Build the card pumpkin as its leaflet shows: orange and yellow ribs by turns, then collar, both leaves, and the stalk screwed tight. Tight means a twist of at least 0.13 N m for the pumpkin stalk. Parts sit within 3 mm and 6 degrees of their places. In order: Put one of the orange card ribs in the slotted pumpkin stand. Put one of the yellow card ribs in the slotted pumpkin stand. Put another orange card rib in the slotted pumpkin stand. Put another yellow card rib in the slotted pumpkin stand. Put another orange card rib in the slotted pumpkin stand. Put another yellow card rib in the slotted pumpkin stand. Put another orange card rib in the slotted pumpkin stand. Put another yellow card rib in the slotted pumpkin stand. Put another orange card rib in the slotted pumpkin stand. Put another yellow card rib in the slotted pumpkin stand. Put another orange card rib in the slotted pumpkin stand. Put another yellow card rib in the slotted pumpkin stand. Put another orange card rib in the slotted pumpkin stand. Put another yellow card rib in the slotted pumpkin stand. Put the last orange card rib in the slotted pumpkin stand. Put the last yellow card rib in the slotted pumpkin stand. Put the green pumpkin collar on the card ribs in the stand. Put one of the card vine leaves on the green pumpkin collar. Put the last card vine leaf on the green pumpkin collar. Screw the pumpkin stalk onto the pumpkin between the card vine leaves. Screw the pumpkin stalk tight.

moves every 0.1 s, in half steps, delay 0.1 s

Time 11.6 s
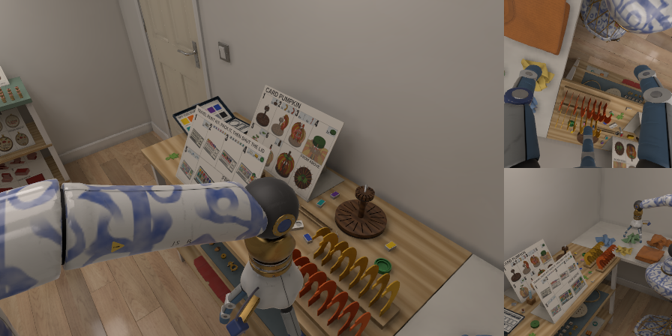C537 R501635322499600499452500588142t500418647i571541647m429541647e433550284

hold
B502501501
B507504502
B514509504
B521513507
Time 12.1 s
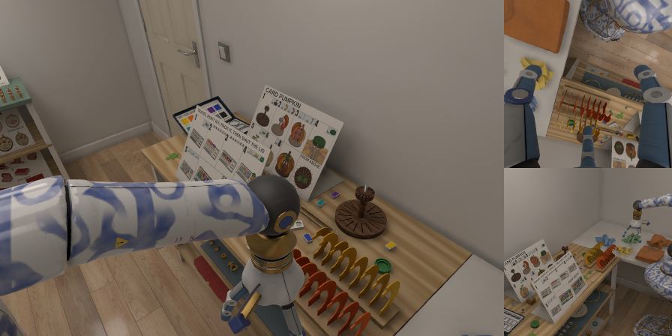C537 R502635324499600499452500588142t500418647i571541647m429541647e434550286

B527516509
B532519511
B537523512
B541526513
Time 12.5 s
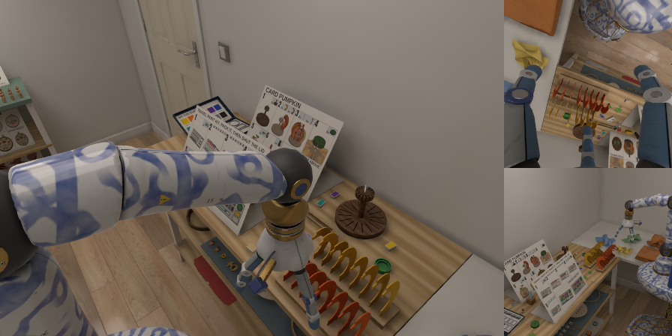C537 R508635340499600499449500586142t500418647i571541647m429541647e440550298

B543527514
B545528515
B546528515
B545528515
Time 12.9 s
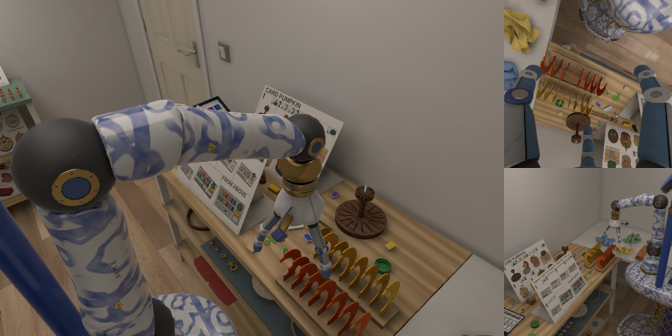C537 R517635364499600499445500584142t500418647i571541647m429541647e450550318

B542526514
B540524513
B536522512
B531519510
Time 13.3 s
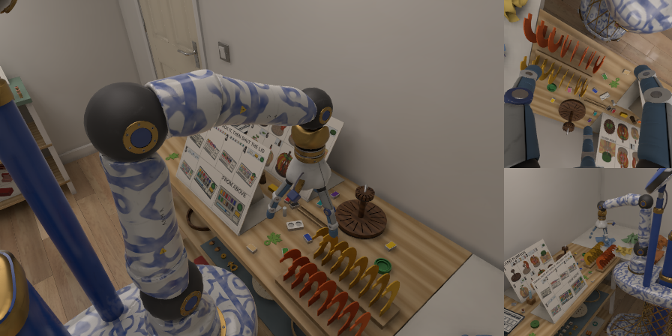C537 R524635387499600499442500581142t500418647i571541647m429541647e460550339

B525516508
B519512507
B512507504
B506503502
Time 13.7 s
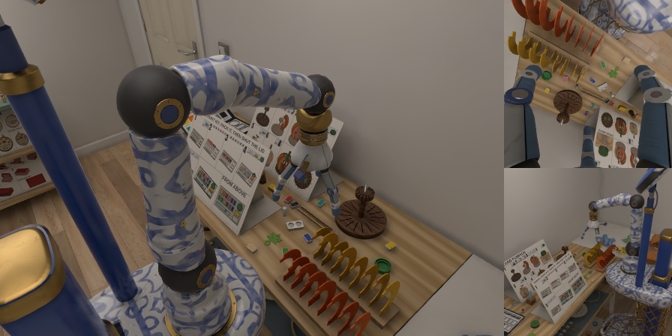C537 R527635400499600499440500580142t500418647i571541647m429541647e465550352

hold
hold
hold
R500496500
R500484500e500484500
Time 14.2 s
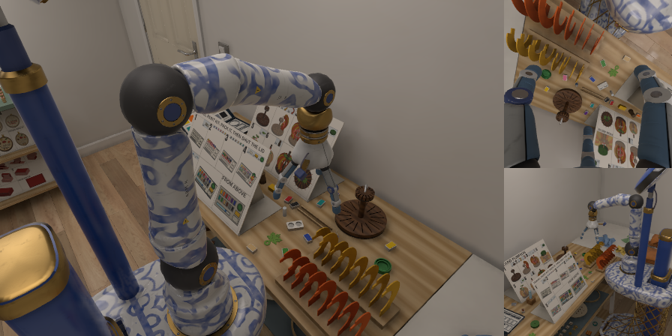C537 R527635401499600499440500580142t500418647i571541647m429541647e465550353

R500468500e500466500
R500456500e500458500
R500450500e498458499
R500452500e498458499
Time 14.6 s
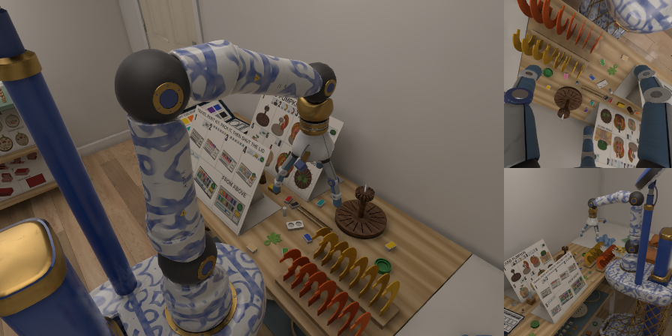C537 R527628401499600499440500580142t500418647i571541647m429541647e465544353

R500462500e502458501
R500478500e503464502
hold
R500498500
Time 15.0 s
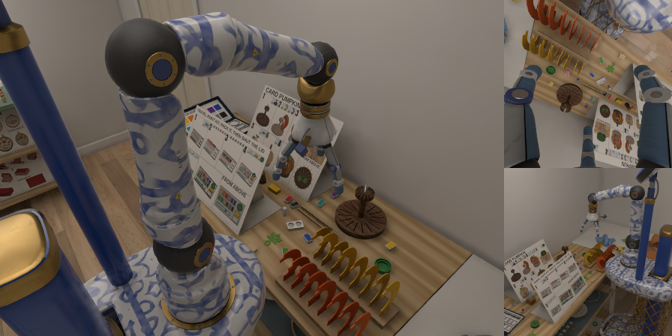C537 R527620401499600499440500580142t500418647i571541647m429541647e466535353

hold
hold
hold
R505504494t500505500i496498500m504498500
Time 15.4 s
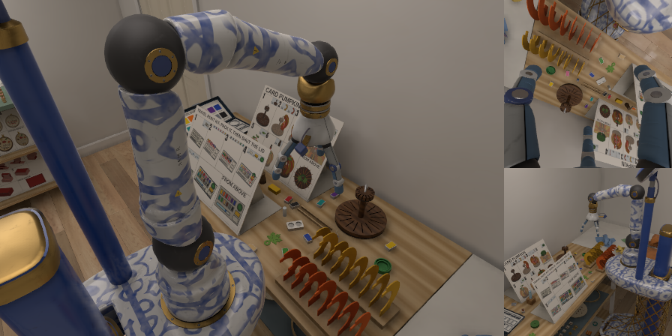C537 R527620401499600499440500580142t500418647i571541647m429541647e466535353

R508510486t500510500i491495500m509495500
R510516475t500512500i490494500m510494500
R513524465t500510500i491495500m509495500
R516534455t500507500i491495500m509495500
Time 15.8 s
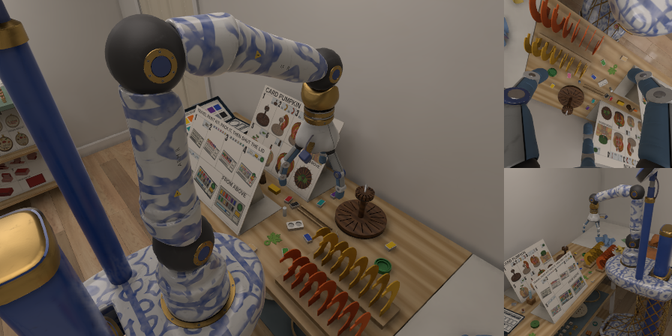C537 R529623397499600499440500580126t500429647i561535647m439535647e466535353

R516540447t500505500i491495500m509495500
R523544440t500505500i491495500m509495500
R530548435t500506500i491495500m509495500
R532552429t500507500i491495500m509495500
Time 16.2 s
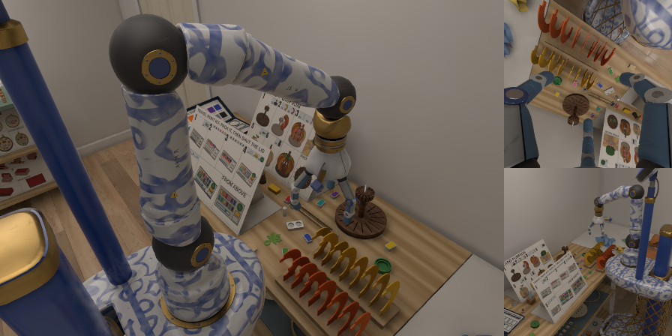C537 R534632384498600500440499580105t500437647i551530647m449530647e467535353

R529552425t500508500i491494500m509494500
R529554425t500508500i490494500m510494500
R530556428t500508500i490494500m510494500
R532552429t500508500i490494500m510494500
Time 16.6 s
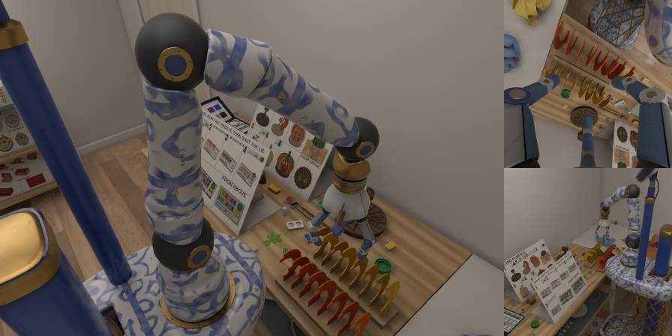C537 R541644368498600500440499580082t500446647i541523647m459523647e474536357

R530548431t500508500i489494500m511494500
R526546437t500510500i489494500m511494500
R522544442t500512500i489494500m511494500
R518538451t500512500i488493500m512493500
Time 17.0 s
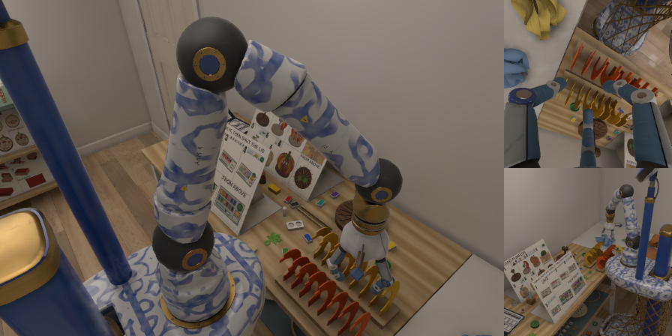C537 R547655354498600500440499580057t500457647i528516647m472516647e485539361

R516530460t500513499i488493499m512493499
R510520473t500513499i494497499m506497499
R505512484t500513499i495497499m505497499
R500506493t500512500i498499500m502499500
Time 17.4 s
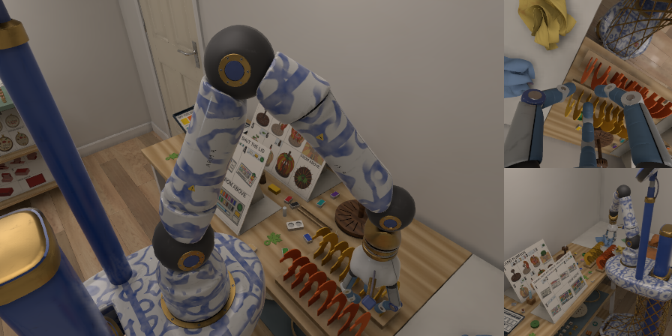C537 R550661346499600499440500580029t500472646i517510646m483510646e494542361

Rt500502499i494496498m506496498
Rt500510495i483490491m517490491
Rt500502500i500500501m500500501
R500500500t500508498i494497497m506497497
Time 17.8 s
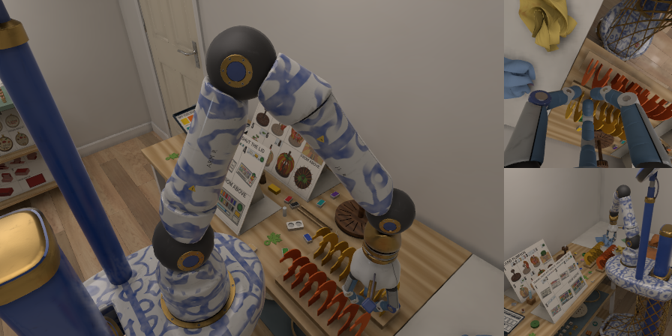C537 R550662345499600499440500580007t500483644i508504643m492504643e495542361

R500508500t500495503i508505504m492505504
R497518500t500498501i503502501m497502501
R496526499t500497502i507504503m493504503
R495532496
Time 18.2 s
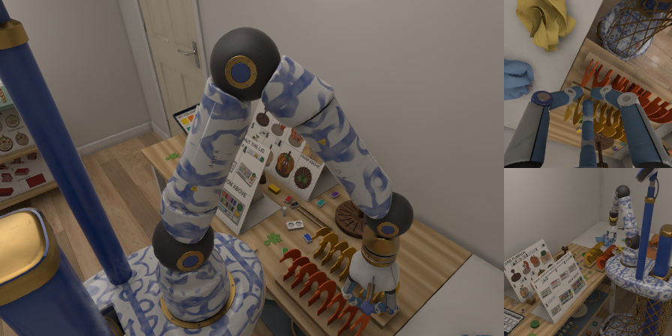C537 R550665345499600499440500580015t500482646i512507645m488507645e496543361

R495528496t500501501
R497520498
R497510500
hold
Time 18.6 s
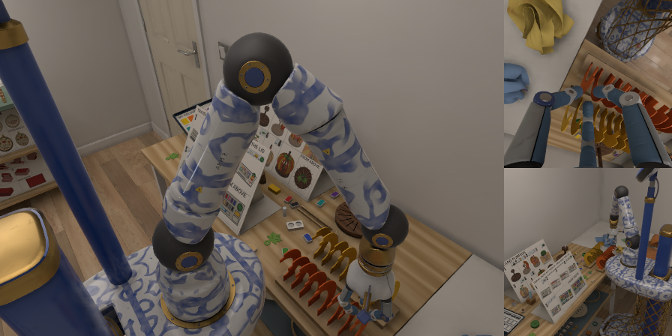C537 R549670345499600499440500580019t500482647i515509646m485509646e500545361

hold
hold
R505510506
R511520513500498500500
R512530511
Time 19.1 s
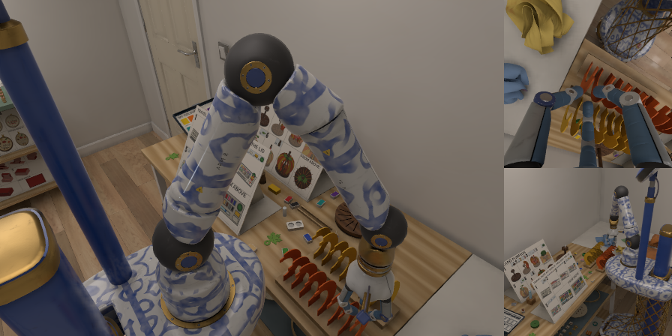C537 R549671345499600499440500580019t500483647i515509647m485509647e501545362

R508536506
R503528502
R502516501
hold
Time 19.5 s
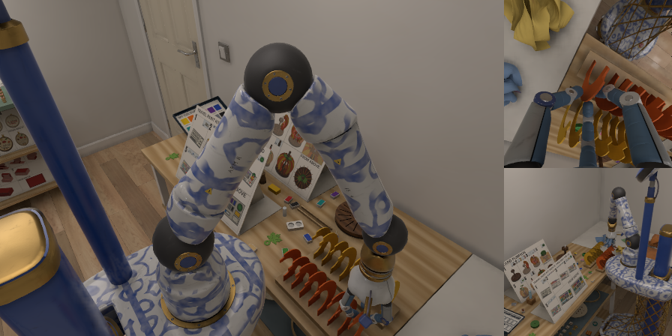C537 R551678347499600499439500579019t500483647i515509647m485509647e507549362

hold
hold
Rt500506500i496498500m504498500
hold
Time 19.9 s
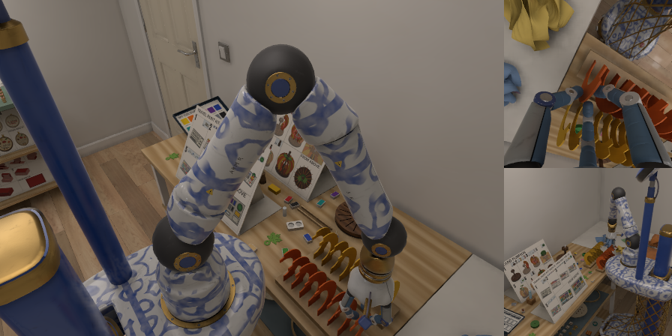C537 R551679347499600499439500579019t500483647i515509647m485509647e508549362

Rt500506500i496497500m504497500
Rt500506500i496497500m504497500
Rt500506500i496497500m504497500
Rt500501500i495497500m505497500
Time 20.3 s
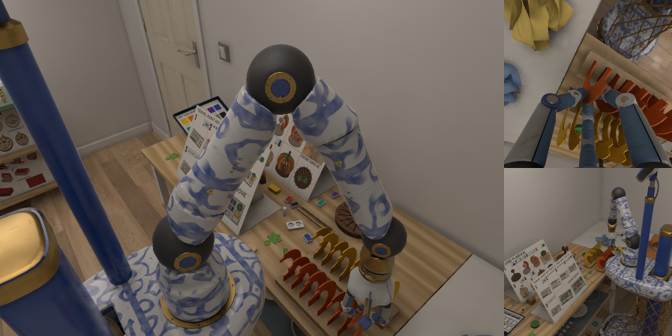C537 R551679347499600499439500579008t500490647i511506647m489506647e508549362

Rt500500499i500500499m505497499
Rm506496499
Rt500509496i492495495m508495495
Rt500521489i477486485m520488485
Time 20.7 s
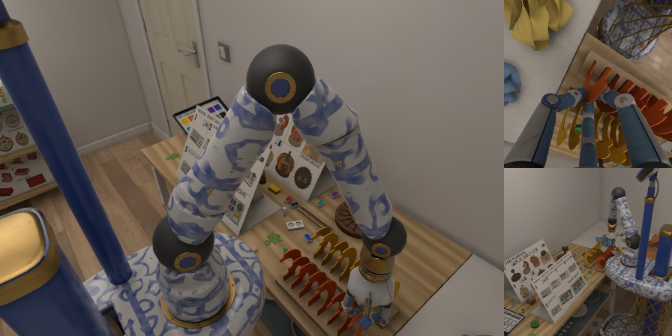C537 R551679347499600499439500579005t500489647i510506646m493505647e508549362

Rt500531480i467480472m530481471
R498498499t500532477i467479469m533479466
R498496499t500530478i468480468
R499490502
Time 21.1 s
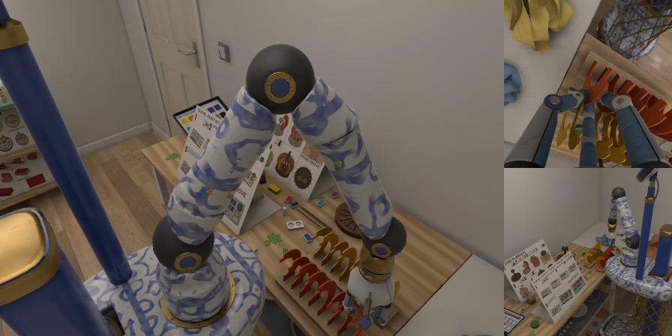C537 R551678347499600499439500579000t500493646i505505645m495505646e508549362

R499486502
R499480502
R500474500
R500474500
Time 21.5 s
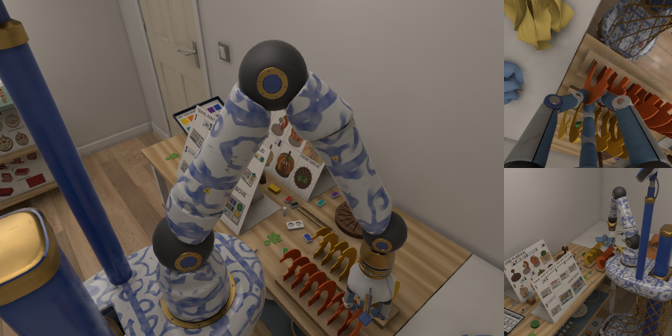C537 R551675347499600499439500579000t500493646i505505645m495505646e505548362

R500474500
R501476498
R501482498
R503490500
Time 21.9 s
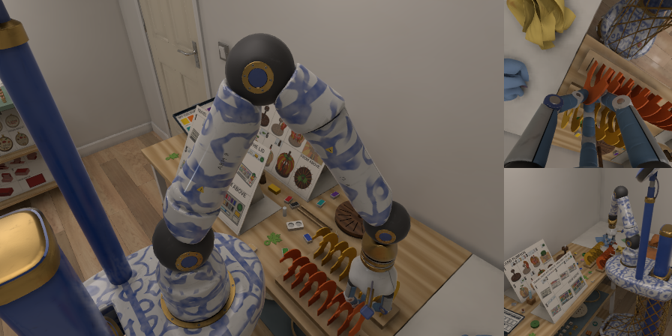C537 R551669347499600499439500579000t500493646i505505645m495505646e501545362

R502496501
hold
hold
R499486502
R499468502
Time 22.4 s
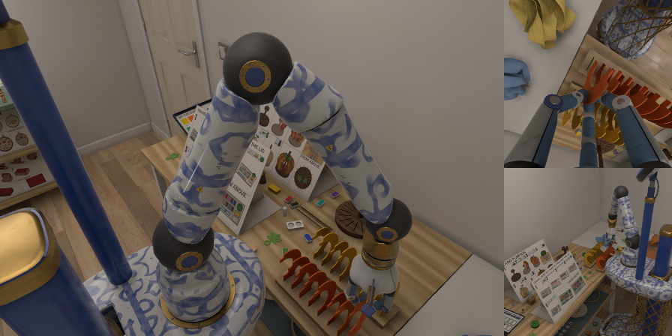C537 R551669347499600499439500579000t500493646i505505645m495505646e500545362

R500450500
R501438498
R504426508500506500500
R509422521500512500500
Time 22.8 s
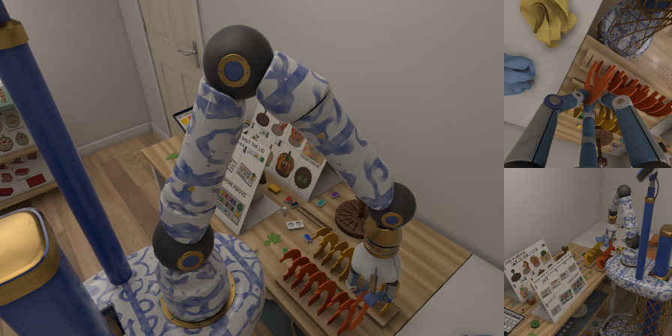C537 R551658347499600499439500579000t500493646i505505645m495505646e492541360

R516432539500522503500
R526448553500530503500
R528470560499534502500e504504525
R527484559500534500500e512508531
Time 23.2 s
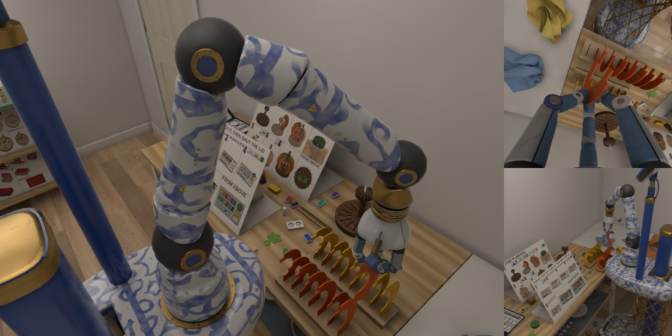C537 R554643355499600499452500588000t500493646i505505645m495505646e485539360

R525492560500534500500
R524496562502534501500
R528496564503534500500
R529496563501534498500
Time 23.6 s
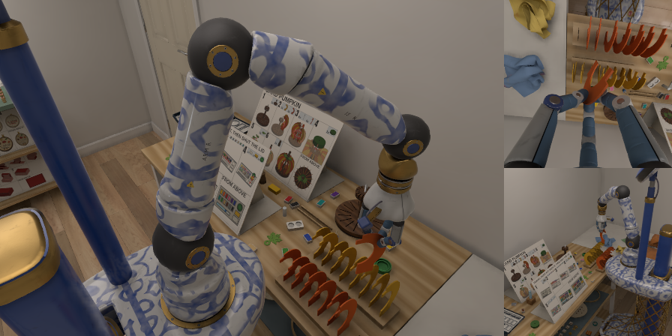C537 R560641368498600499477500597000t500493646i505505645m495505646e488541367

R528500560500534500500
R528502560500534500500
R529504558501532498500
R528502557501532498500
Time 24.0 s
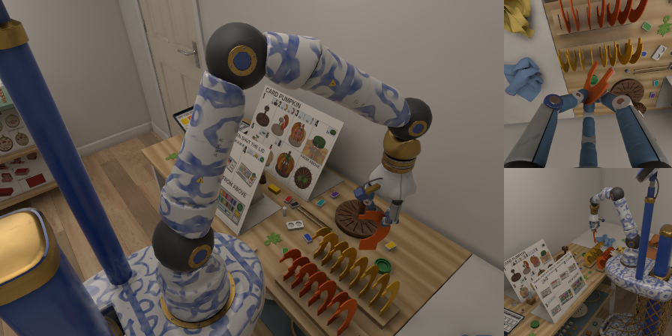C537 R566641382498600499504501600000t500493646i505505645m495505646e493544375

R527500559501534498500
R524500559501534498500
R525502558501534498500
R526504556500534500500
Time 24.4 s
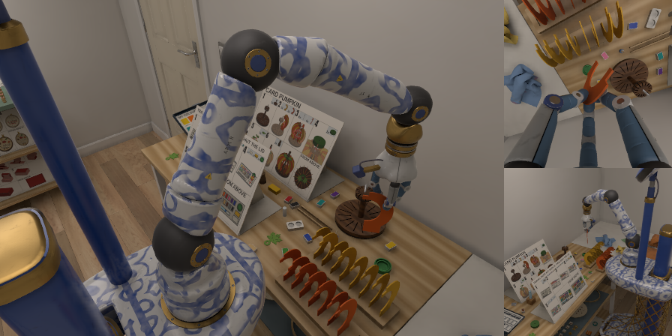C537 R572641395498600500529501596000t500493646i505505645m495505646e498549382

R528502560502534501500
R530500561503534500500e520534541
R527502562501534498500e518536540
R524506562501532498500e519538536
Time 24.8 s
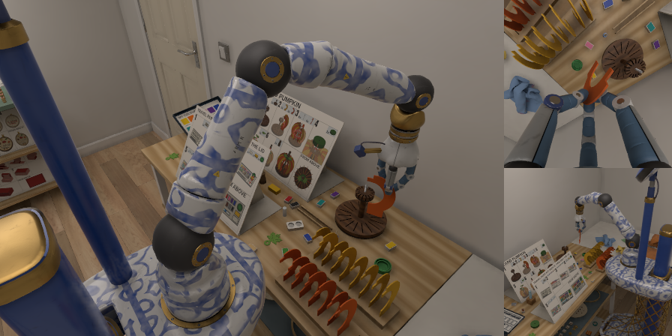C537 R578642408498600500553501585000t500493646i505505645m495505646e503556391

R528516560501532498500
R529528558501534498500
R525552550501530498500
R519574538501522498500
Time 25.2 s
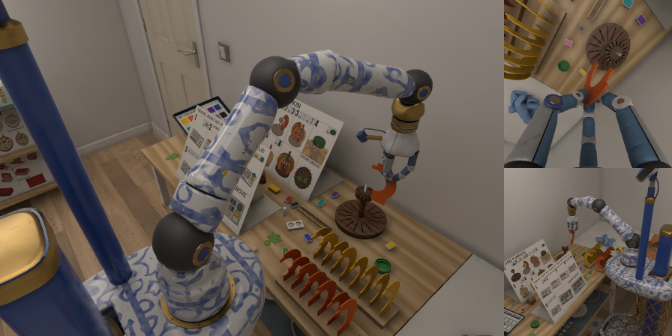C537 R584645422499600500573501568000t500493646i504505645m495505646e508567399

R509582521501512498500
R501578508501506498500
R497566500
R498552499
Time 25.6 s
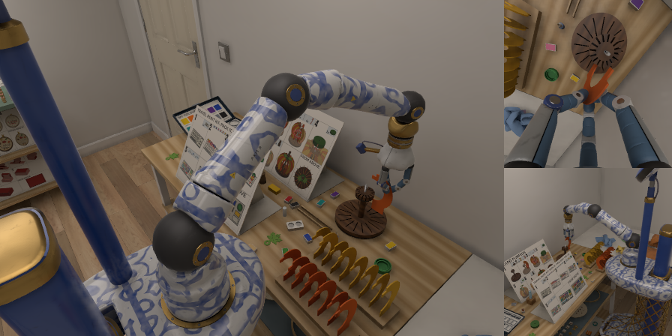C537 R586662428499600500581501559000t500493646i504505645m495505646e513577404

R500536497
R501522498
R501512498
hold
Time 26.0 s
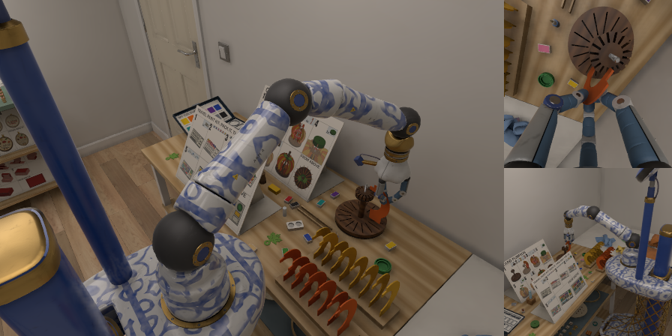C537 R586671428499600501581500559000t500493646i504505645m495505646e514580405

hold
hold
R500502500502498501500
R500506497
R502512494502498501500
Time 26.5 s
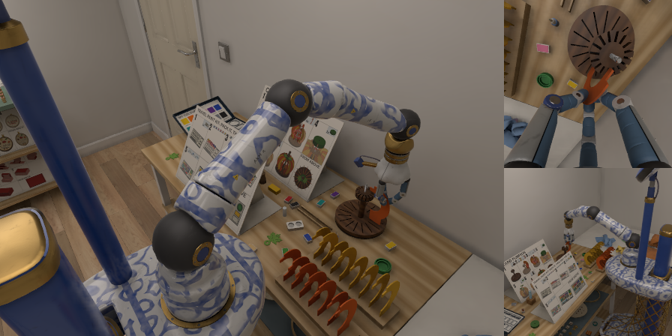C537 R586672428499600501580500560000t500493646i504505645m495505646e514580405

R500512493502498501500
R502510494
R502506494502500501500
hold
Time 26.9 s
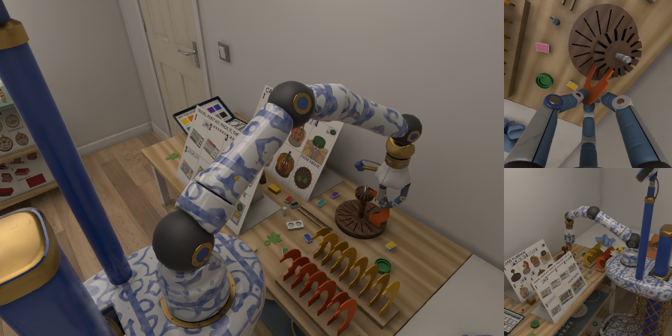C537 R587674427498600502580500561000t500493646i504505645m495505646e515581404

R501500498
hold
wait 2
R497498500500498500500
hold
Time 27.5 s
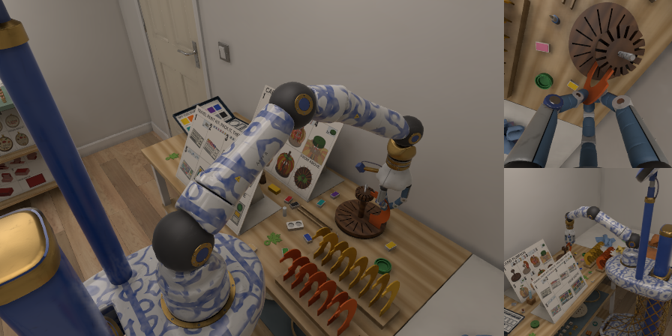C537 R587675426498600503580500560000t500493646i504505645m495505646e516581404

hold
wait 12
R500500500499500502500
hold
hold
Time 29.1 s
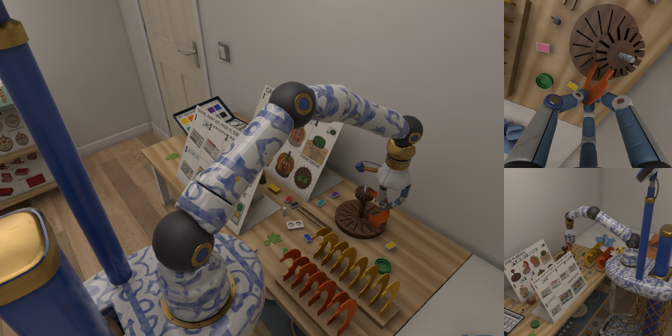C537 R586675426497600502579501561000t500493646i504505645m495505646e516581404

R500498500
hold
hold
hold
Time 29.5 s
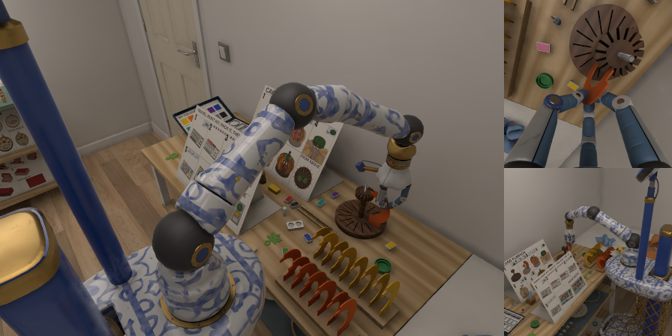C537 R587674426497600502579501561000t500493646i504505645m495505646e516581404

hold
R500502500
R500504500
R500504500
R500504500
hold
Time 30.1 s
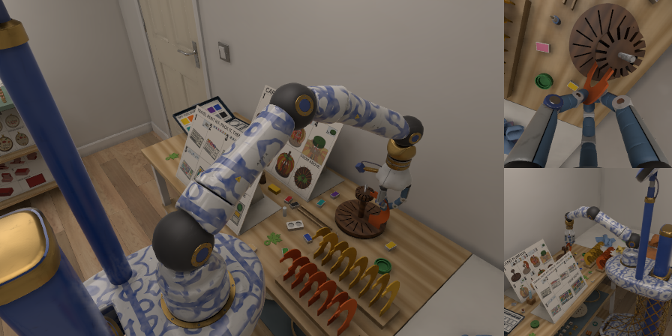C537 R587675426497600502579501561000t500493646i504505645m495505646e516581404

hold
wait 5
R500504500
R500508503
R500508503
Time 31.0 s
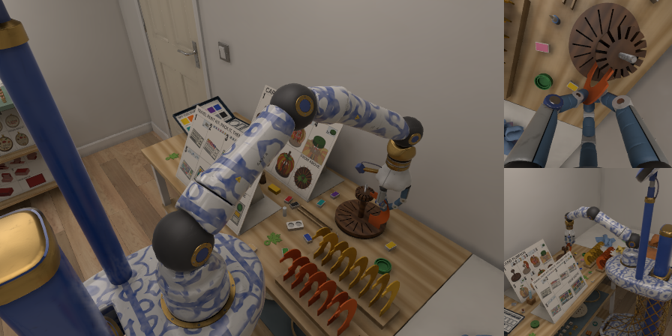C537 R587676426497600502579501561000t500493646i504505645m495505646e517582404

R499508502
R498506499
R500504500
R500502500
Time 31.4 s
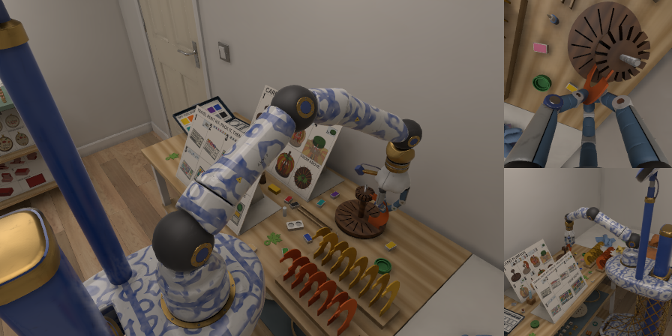C537 R587678427497600502579501561000t500493646i504505645m495505646e517583404

hold
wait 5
R500502500
R501504498
hold
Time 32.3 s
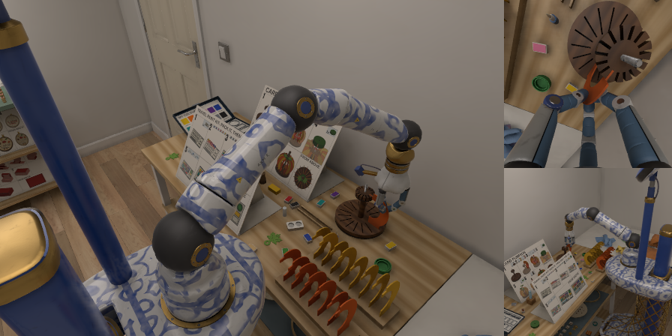C537 R587678427497600502579501561000t500493646i504505645m495505646e517583405

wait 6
R500498500
R500494500
R500494500
hold
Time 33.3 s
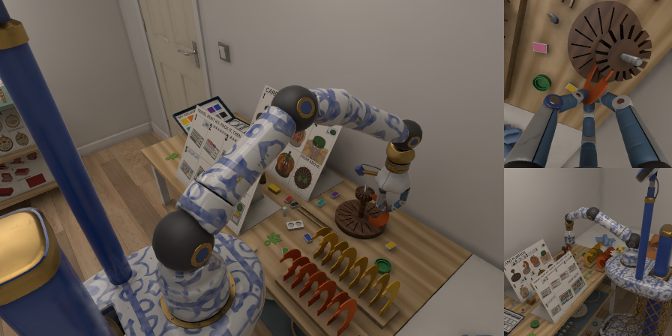C537 R587678426497600502579501561000t500493646i504505645m495505646e517583404

hold
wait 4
R500504500
R499508502
R499508502
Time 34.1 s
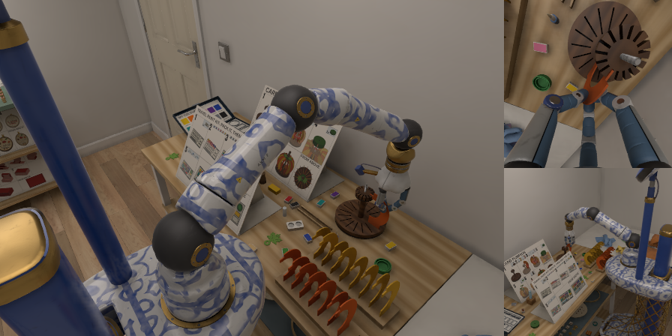C537 R587678426497600502579501561000t500493646i504505645m495505646e517583404

R499508502
R500510500
hold
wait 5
R500500500e495502506
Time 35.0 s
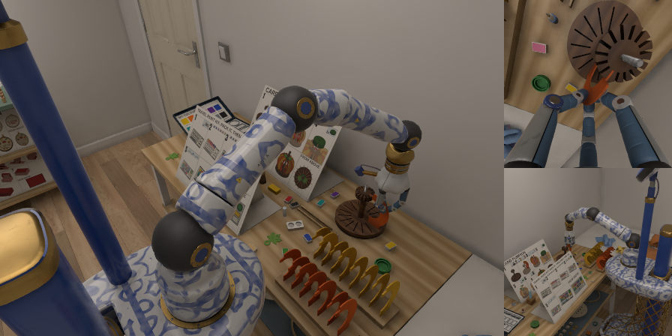C537 R587678427497600502579501561000t500493646i504505645m495505646e517583404

R498494499
R498494499
hold
R500498500
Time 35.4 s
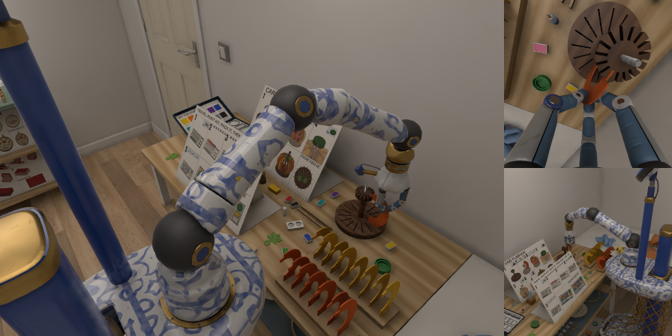C537 R586678427497600502579501561000t500493646i504505645m495505646e516583405

hold
R500498500
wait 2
Rt500512492i483488486m518488484
Rt500489501i511504502m491504500
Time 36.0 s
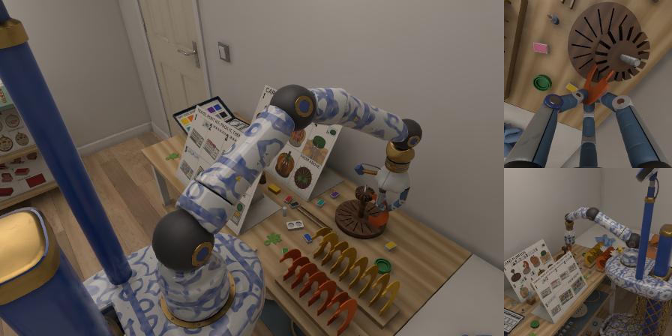C537 R586677427497600502579501561000t500493646i504505645m495505646e516583405

Rt500485501m490504500
Rt500485501i511505502m490505501
Rt500495501i509503502
Rt500505500i504502500m496502501
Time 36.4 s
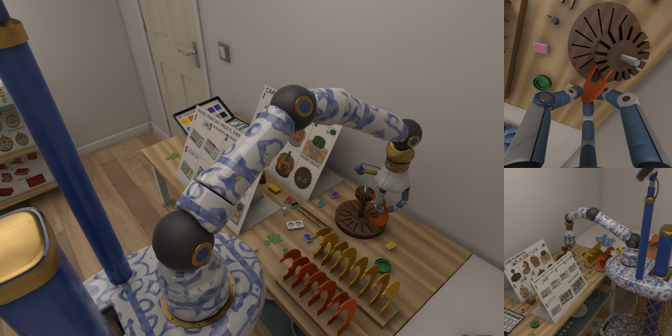C537 R586677427497600502579501561018t500480647i513508646m487508645e516583405

Rt500509500
Rt500508499
hold
hold
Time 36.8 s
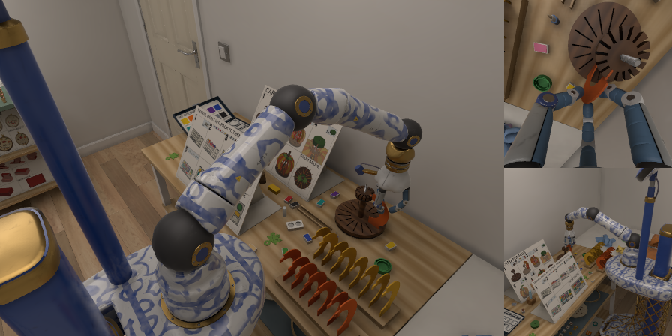C537 R586677427497600502579501561019t500486647i517510646m484510646e516583405

Rt500501500
hold
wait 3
R500488500t500494500i498499500m501499500
R501474498
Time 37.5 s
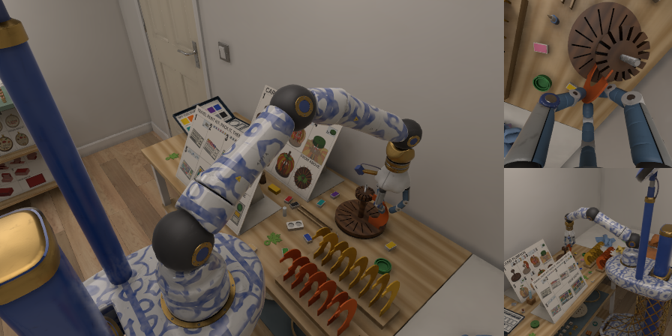C537 R586677427497600502579501561018t500488647i517510646m483510646e516583405

R501456498
R501444498
R497436490502492501500
R492440477500482503500
